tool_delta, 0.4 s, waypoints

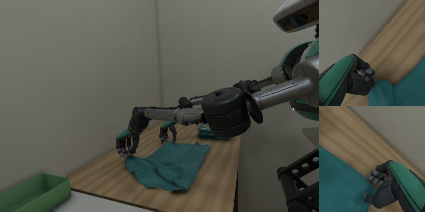R 31 344 996, 5 100 -2, -91 6 41, 31, tips 15 24 124, 21 70 125, 4 70 126, -13 71 122, -28 73 109. L -136 319 790, -3 100 4, 71 5 -70, 0, tips 14 -47 121, 21 -54 124, 4 -57 124, -12 -52 122, -28 -54 109. Base. Camera 1160, -1 15 99, 100 6 0

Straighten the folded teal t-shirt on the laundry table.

R500499503500500500488t501512498i500494499m500497499r500493500l500493500 L500500500t503489495i499509496m501503498r500500500l500500500 B500500500
